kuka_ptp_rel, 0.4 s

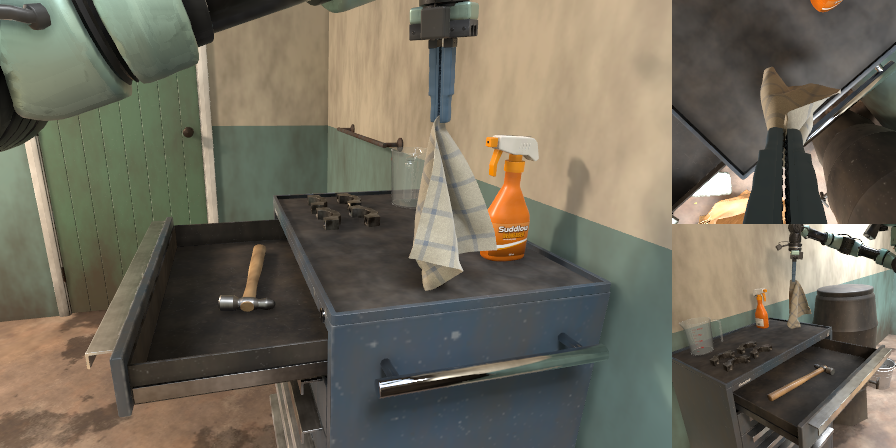R joints -1 109 -79 61 -81 103 22, 506 292 373, 9 6 -99, 68 -73 2, 2. Torso joints 642. Camera 205 -278 405, 24 92 -30, 97 -25 2

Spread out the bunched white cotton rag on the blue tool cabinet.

PTP_REL {A1 -13.71, A2 -4.31, A3 -5.63, A4 -20.07, A5 -3.72, A6 -2.94, A7 -8.00}
GRIP(0.4)
